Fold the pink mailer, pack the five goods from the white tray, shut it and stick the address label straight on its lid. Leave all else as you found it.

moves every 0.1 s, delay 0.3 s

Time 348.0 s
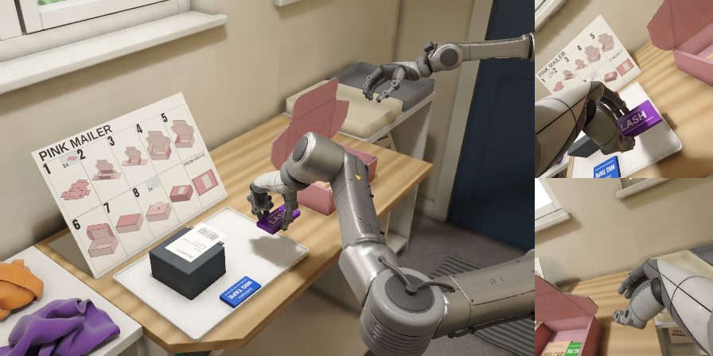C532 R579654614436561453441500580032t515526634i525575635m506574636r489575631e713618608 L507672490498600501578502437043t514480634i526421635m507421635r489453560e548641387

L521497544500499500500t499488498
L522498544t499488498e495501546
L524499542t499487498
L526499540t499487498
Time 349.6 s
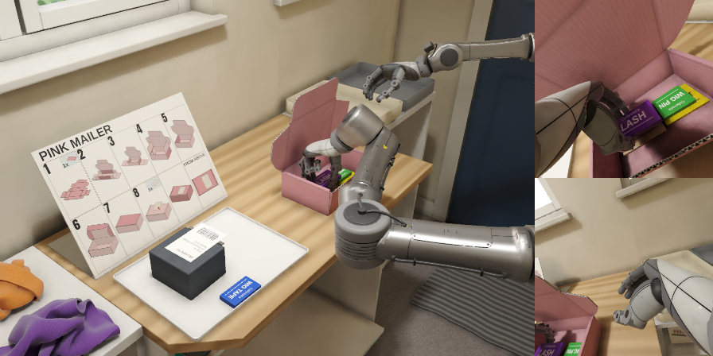C532 R580654615436561453441500580032t515526634i525575635m506574636r489575631e713618608 L537691550498600500578502438043t514480634i526421635m507421635r489453560e547654445

L500502498501500500500t499488498
Lt499488498
Lt498488498
L500500499t498488498
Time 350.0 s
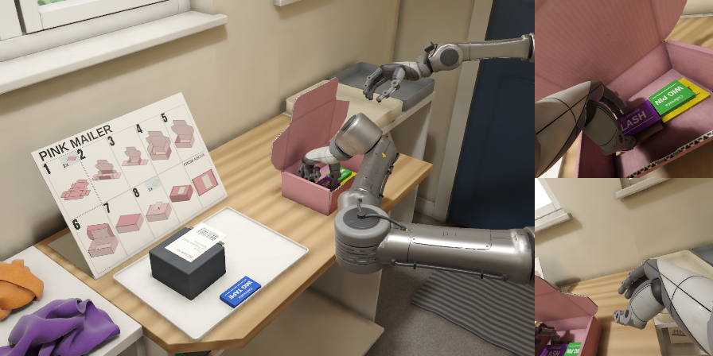C532 R580654615436561453441500580032t515526634i525575635m506574636r489575631e714618608 L537693550498600501578502438043t514480634i526421635m507421635r489453560e547655444

Lt499491499i500504500m500504499
L501500498t500497500i500501500m500501500
L502500498t500501500i500499500m500499500
hold
L501498499t500501500i500499500
L501489498t500501500i500499500m500499500
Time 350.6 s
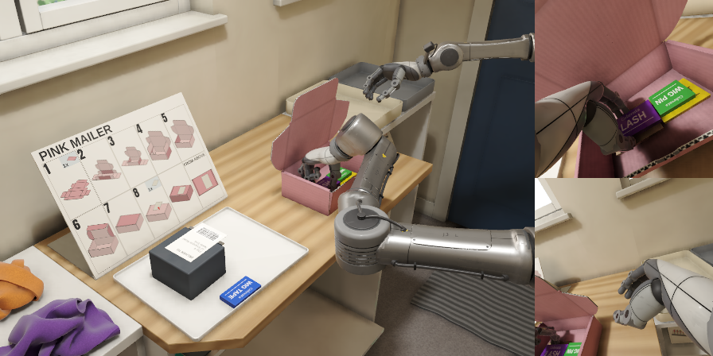C532 R580654615436561453441500580032t515526634i525575635m506574636r489575631e713619608 L537693550498600501578502438045t513481634i526420635m507420636r489453560e547655444

L502479497t499503500i500497500m500496500
L502469494t499507500i500493500m500492500r500502504
L500464490500501500500t499509500i500490500m500490500r500501505
L494463480500505500500t499507500i500491500m500491500r500501506e494477483
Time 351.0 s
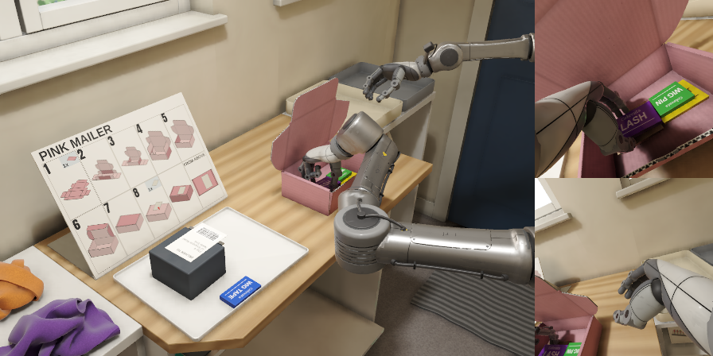C532 R580654615436561453441500580032t515526634i525575635m506574636r489575631e713619608 L537689550498600502578503438049t513483634i526418635m507418636r489453560e546653444

L489469469500510500500i500494500m500495500r500501506
L483479464500514500500t500501500
L479490463500517500500r500502504
L477497463500519499500r500501502
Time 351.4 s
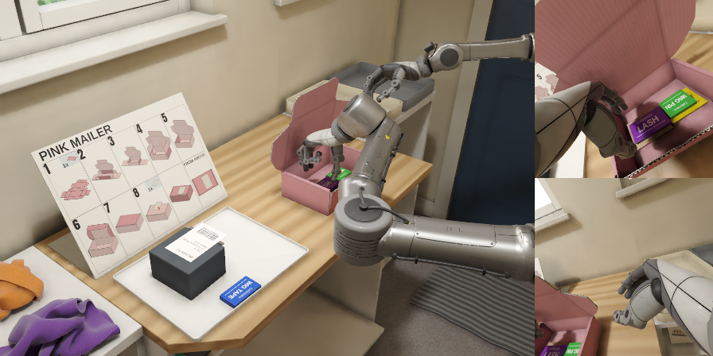C532 R580654615436561453441500580032t515526634i525575635m506574636r489575631e713618608 L535675542498600502573503432069t512492634i526407635m507407636r489455567e544645436

L477499463500519499500
L479500463500518500500
L481502462500518501500
L482502461500518501500
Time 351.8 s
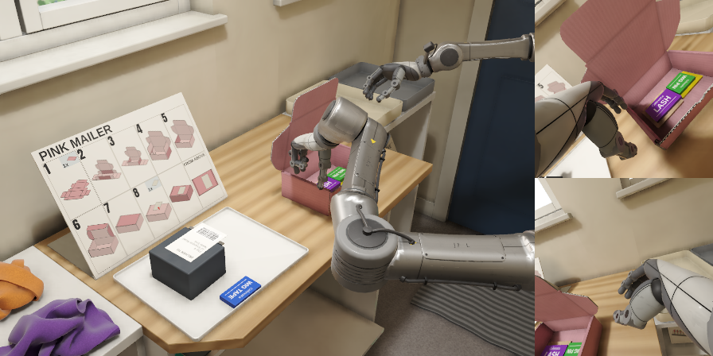C532 R580654615436561453441500580032t515526634i525575635m506574636r489575631e714618608 L526672526498600502552503415069t512492634i526406635m507406636r489457571e543644416

L482502460500518500500
L482503461500518500500
Re496501501 L482503462500518501500e505497476
L483503461500519501500
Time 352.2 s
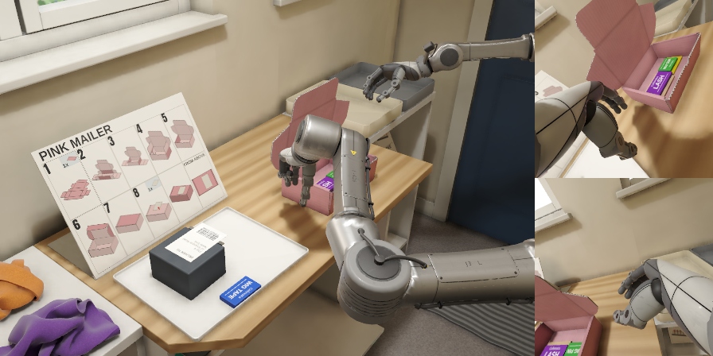C532 R580654614436561453441500580032t515526634i525575635m506574636r489575631e713618608 L518673510497600503527503404069t512492634i526406635m507406636r489457571e545644400

L483502460500519501500
L483503460499518500500
L483503461499518500500
L483502462499518501500
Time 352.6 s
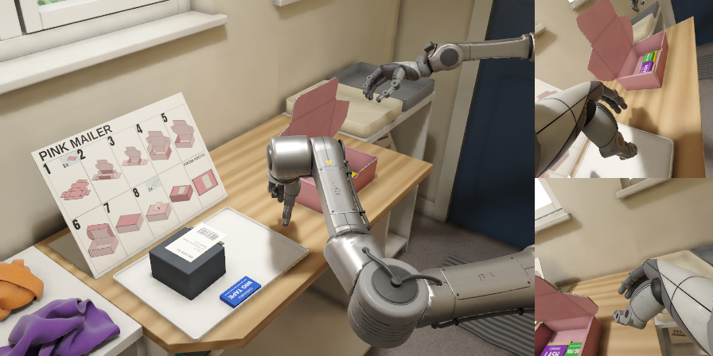C532 R580654614436561453441500580032t515526634i525575635m506574636r489575631e713618608 L511675493496600504500504400069t512492634i526406635m507406636r489457571e548643389

L483502462499518501500
L484503461499519501500
L484505461499519501500
Re497502501 L481509463499518501500e496502510
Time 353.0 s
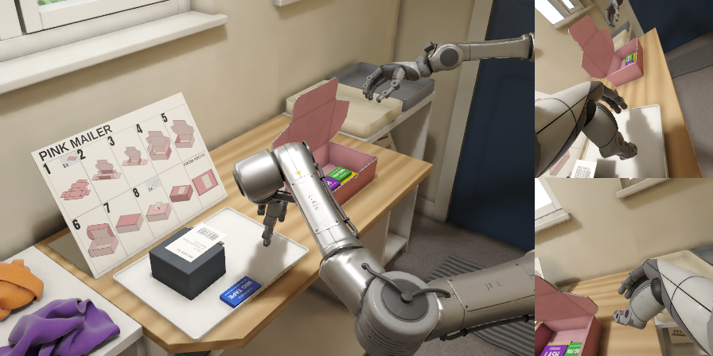C532 R580654614436561453441500580032t515526634i525575635m506574636r489575631e713618608 L503676477496600505473504404069t512492634i526406635m507406636r489457571e549644385

L478514466498518501500
L479517473498516501500
L482518481498513500500
L486514487498509500500
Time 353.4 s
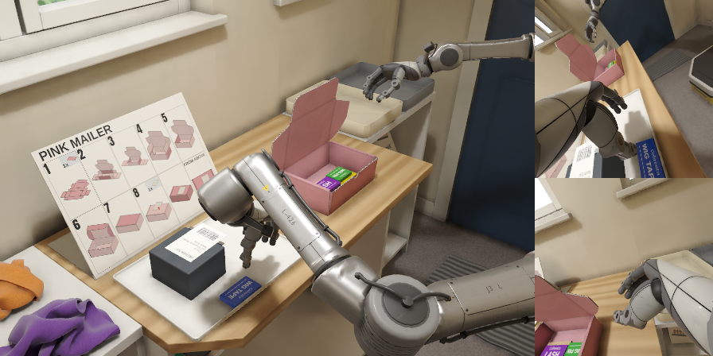C532 R580653614436561453441500581032t515526634i525575635m506574636r489575631e713618608 L495680461495600507447503415069t512492634i526406635m507406636r489457571e548645387

L490510492498506500500
L496505496
hold
hold
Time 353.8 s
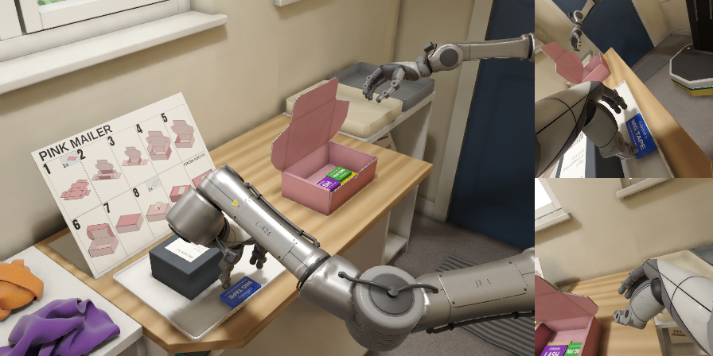C532 R579654614436561453441500580032t515526634i525575635m506574636r489575631e713618608 L488686455496600507435503424069t512492634i526406635m507406636r489457571e546647394

L501500499t500502500i500498500m500498500
L501502500t499505500i500494500m500494500
L501504500t499508500i500491500m500491500
L501505500t498509500i500491500m500491500
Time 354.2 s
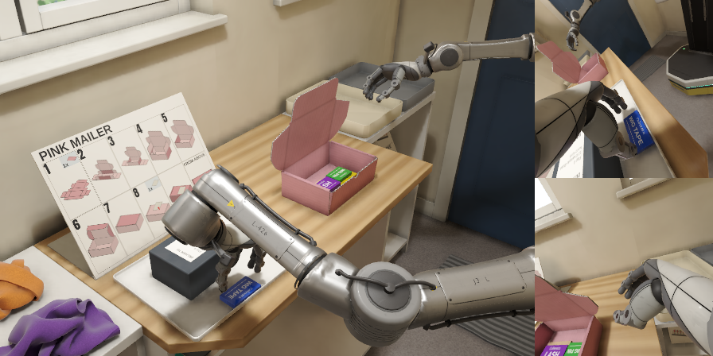C532 R580653614436561453441500580032t515526634i525575635m506574636r489575631e714618608 L488687454496600506435502424070t512492634i526406635m507406636r489457571e546647395

L500505500
L500505499
L500505499t500501500
L501505499
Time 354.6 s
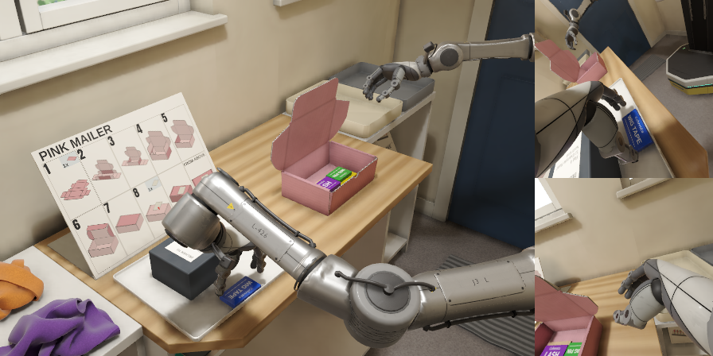C532 R579654614436561453441500580032t515526634i525575635m506574636r489575631e713618608 L488689455496600506435502424091t510503634i526395636m507395636r489457571e546649395

L501504500
L500504500
L500504500
L501504499
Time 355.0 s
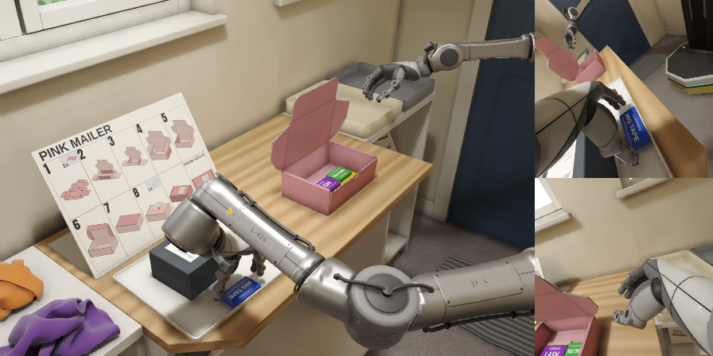C532 R579654614436561453441500580032t515526634i525575635m506574636r489575631e713618608 L487692455496600506435502424092t510504634i526395635m507395636r489457571e546650395

L501504499
L501503499
L501503499
L502503499
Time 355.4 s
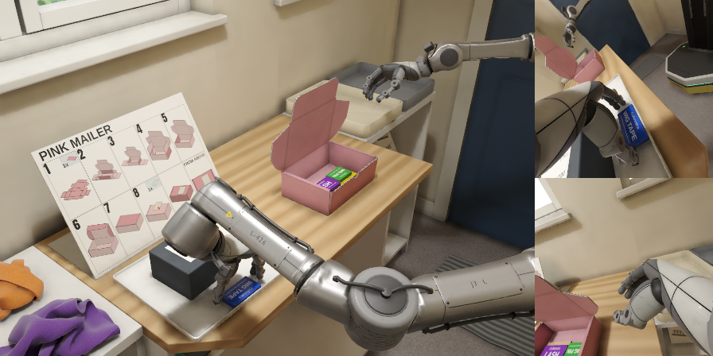C532 R579654614436561453441500580032t515526634i525575635m506574636r489575631e713618608 L487694454496600506435502424093t510504634i526395635m507395636r489457571e546651396

L502503499
L501502499
L501502500
L501499500
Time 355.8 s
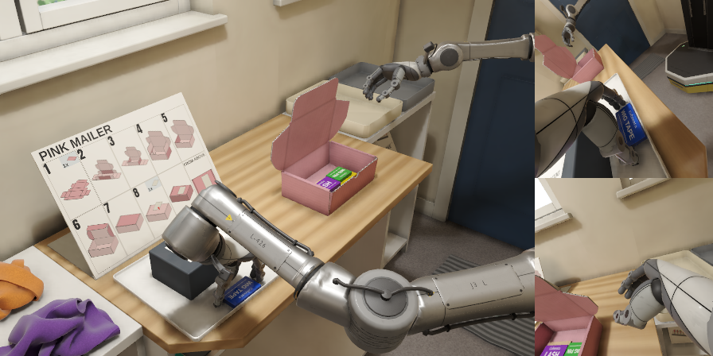C532 R579654614436561453441500580032t515526634i525575635m506574636r489575631e713618608 L487695454496600506435502424093t510504634i526395635m507395636r489457571e546652395

hold
hold
hold
hold
hold
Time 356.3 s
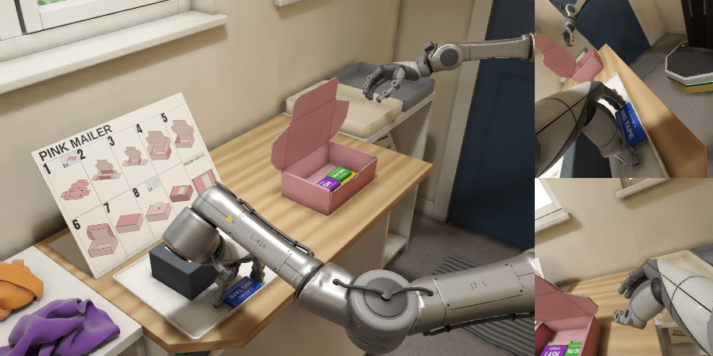C532 R579654614436561453441500580032t515526634i525575635m506574636r489575631e713619608 L487696454496600506435502424093t510504634i526395636m507395636r489457571e546652396

Li500501500
Lt501496500i500504500m500504500
Li500505500
Lt501496500i500504500m500504500
Lt501495500i500505500m500505500
Lt501495500i500505500
Lt501495500i500505500m500505500
Lt501494500i500505500m500505500
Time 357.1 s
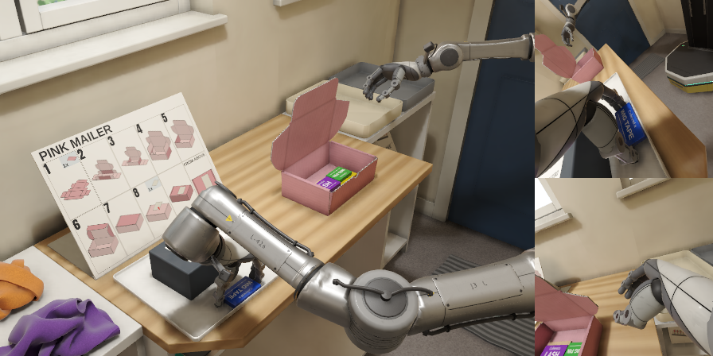C532 R580654614436561453441500580032t515526634i525575635m506574636r489575631e713618608 L487695454496600506435502424084t510500634i526400636m507399636r489457571e546652396

Lt500499500i500499500m500505500
Lt500494500i499502500m500501499
Lt500489501i499504500m500503499r500500498
L501500499t501485500i499507500m500505499r500500497
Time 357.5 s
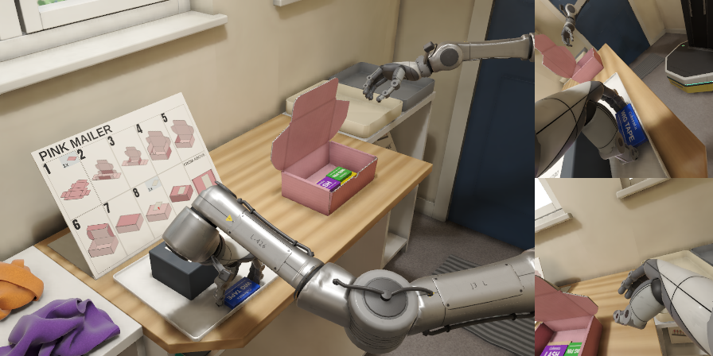C532 R580654614436561453441500580032t515526634i525575635m506574636r489575631e713618608 L487695454496600506435502424077t511498633i526404635m507404636r489457571e546652396

Lt501486501r500500497
Lt501485500i500507500m499507499r500500497
Lt500485500m499507500r500500497
Lt500485500r500500497
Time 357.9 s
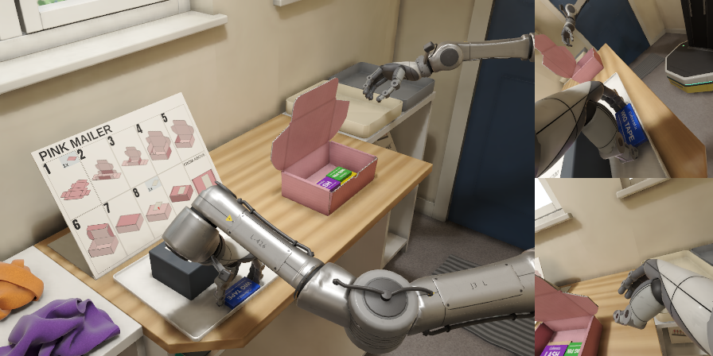C532 R580654614436561453441500580032t515526634i525575635m506574636r489575631e713618608 L487695454496600506435502424076t511496634i526405635m507404635r489456568e546652396

Lt500485500r500499497
Lt500485500r500499497
Lt500485500r500499497
Lt500485500
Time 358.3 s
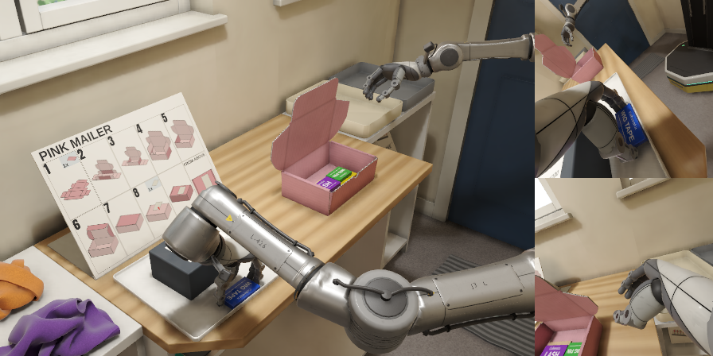C532 R580654614436561453441500580032t515526634i525575635m506574636r489575631e713618608 L487695454496600506435502424075t511496634i526405635m507405635r489456564e546652396

Lt500485500r500499498
L501499500500500500500t500485500m500506499
L501497500t500485500r500498499
L502494501t500485500
L502491501t500485500
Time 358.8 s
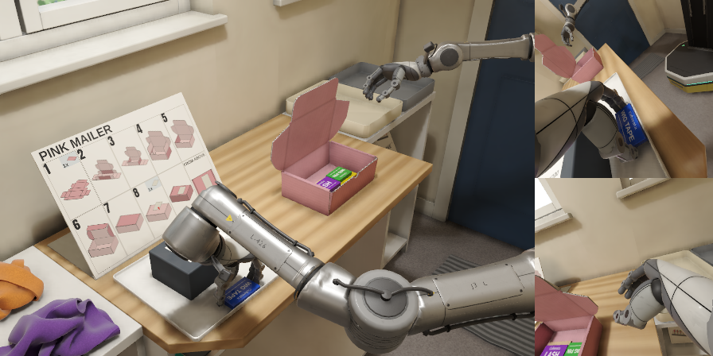C532 R580654614436561453441500580032t515526634i525575635m506574636r489575631e713618608 L487695454496600506435502424075t511496634i526405635m507405635r489454560e546652396

L501489500t500485500
L501486501t500485500
L503482503t499485500
L507478510t499485500
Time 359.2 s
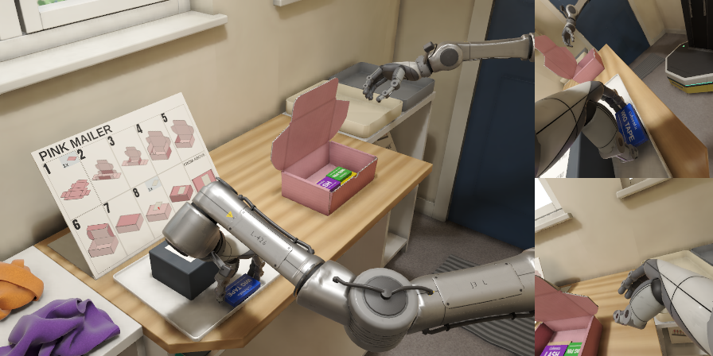C532 R580654614436561453441500580032t515526634i525575635m506574636r489575631e714618608 L487693455496600506435502424075t511496634i526405635m507405635r489453560e546651396

L510476517500499500500t499485500
L515478528t499485500
L520481537t499485500
L522485543501499500500t499485500e497497515
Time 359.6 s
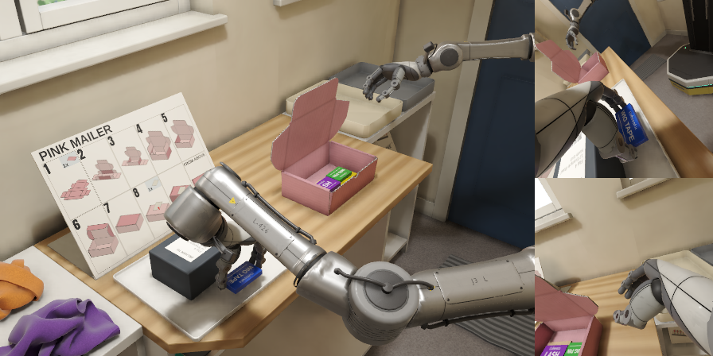C532 R579653614436561453441500580032t515526634i525575635m506574636r489575631e714618608 L489684459496600506435502424075t511496634i526405635m507405635r489453560e545647397

L522487545t499485500
L523489544501499500500t499485500
L523490543t499485500
L523490541501499500500t499485500
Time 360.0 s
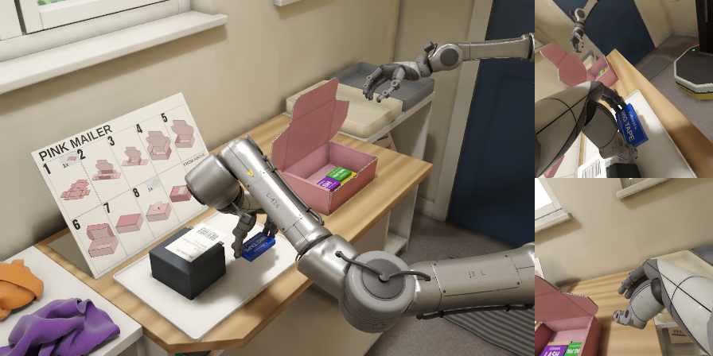C532 R579654614436561453441500580032t515526634i525575635m506574636r489575631e713618608 L497677477496600506436502423075t511496634i526405635m507405635r489453560e544646402

L523490541t499485500e498497523
L525491541501499500500t499485500
L526493541t499485500
L526496540t499486500
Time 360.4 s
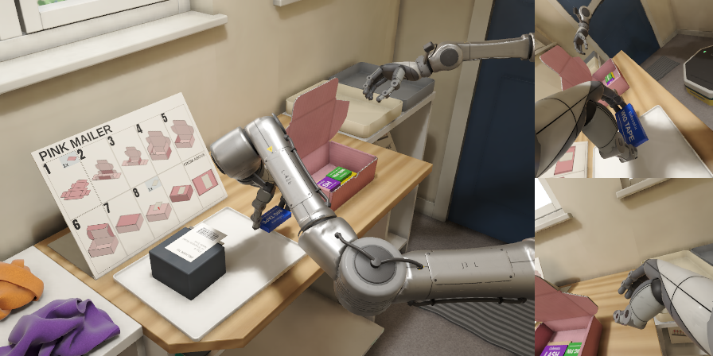C532 R579654614436561453441500580032t515526634i525575635m506574636r489575631e713618608 L507674496496600506437502422075t511496634i526405635m507405635r489453560e543645411

L525495539t499486500
L525496538t499485500e501497528
L527496538t499485500m500506500
L529496538t498485500
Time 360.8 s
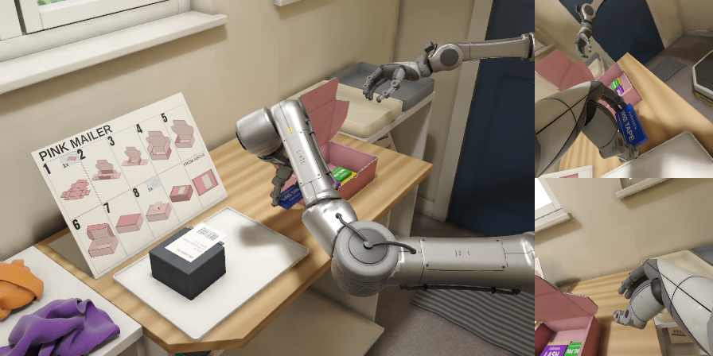C532 R580654615436561453441500580032t515526634i525575635m506574636r489575631e713618608 L517671514496600506438502422075t511496634i526405635m507405635r489453560e543645421

L529498538t498486500
L530500537t498486500
L531499538t498486500
L531500538t498486500e507498533
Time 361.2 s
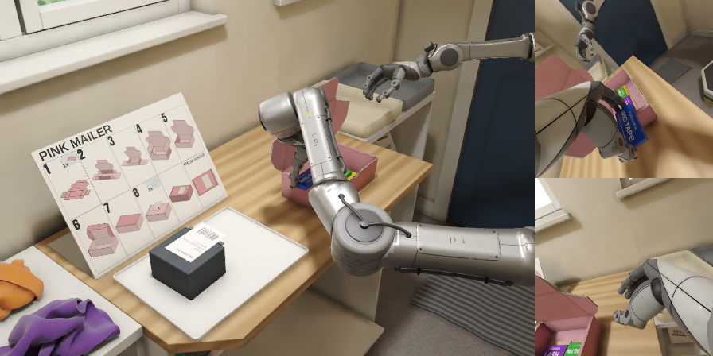C532 R580654615436561453441500580032t515526634i525575635m506574636r489575631e714618608 L529671531496600506438502422075t511496634i526405635m507404635r489453560e544644433

L529503537t498486500
L522514533t498486500
L515527528t498486500
L507533519t498486500
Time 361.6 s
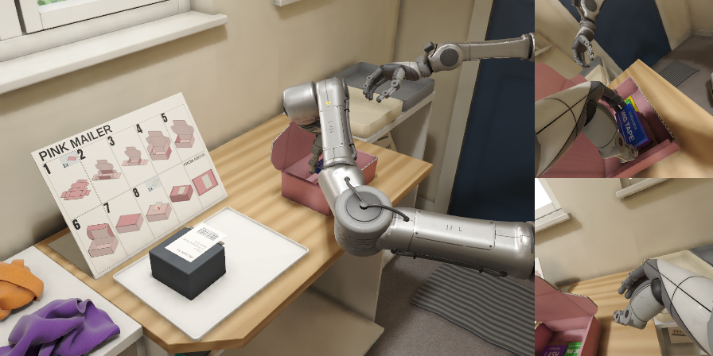C532 R580654615436561453441500580032t515526634i525575635m506574636r489575631e714619608 L541671548496600506438502422075t511496634i526405635m507404635r489453560e547644447

L501532510t498486500
L498526504t498486500
L499517501t498486500
L501511500t498486500
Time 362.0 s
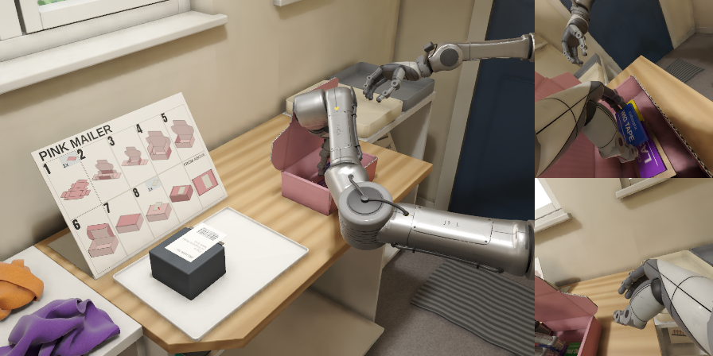C532 R580654615436561453441500580032t515526634i525575635m506574636r489575631e713618608 L545684558496600506438502422075t511496634i526405635m507404635r489453560e550651454

L501507499t498486500
L501504498t498486500
L500501498t498486500
Lt498486500
